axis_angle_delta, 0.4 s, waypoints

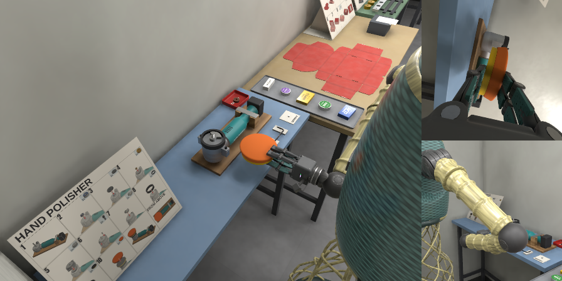R 458 -197 83, 100 0 -1, 1 0 100, 35. Base. Camera 162 527 929, 44 -55 -71, -80 -59 -4

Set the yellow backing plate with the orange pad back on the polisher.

position: 2.2 1.2 5.8; rotation: -0.16 -0.99 0.02 0.6; gripper: 0.0
